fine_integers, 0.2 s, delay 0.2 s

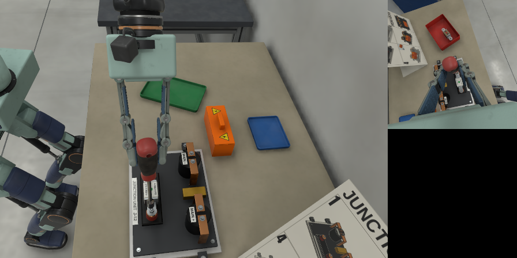R 515 -341 271, 8 -54 -84, -99 -14 0, 33. Camera 555 -620 674, 7 63 -77, 100 0 9
51518,-34081,27052,20403,-17653,6038,3254

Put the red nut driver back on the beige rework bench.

51017,-34506,28016,20919,-18102,5323,48
